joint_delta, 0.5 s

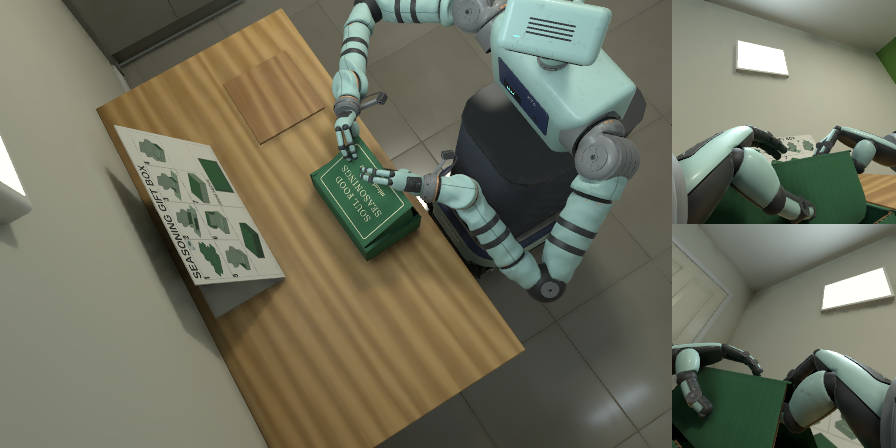R joints 50 62 -34 117 35 1 63, 552 -79 1017, 30 88 -37, 54 17 83, 2, tips 12 23 103, 18 36 103, 3 38 105. L joints 56 41 -39 128 9 -50 105, 529 -20 1016, 45 -79 -40, -68 -2 -73, 64, tips 12 -1 104, 18 -77 105, 4 -77 105. Torso joints 151. Base. Camera 786 450 2190, -9 -33 -94, -86 50 -9

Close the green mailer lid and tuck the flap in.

R460471516494451547447498t506538481i496478485m502486490 L469497505533474489496482t496494501i500500500m500500500 B500500500
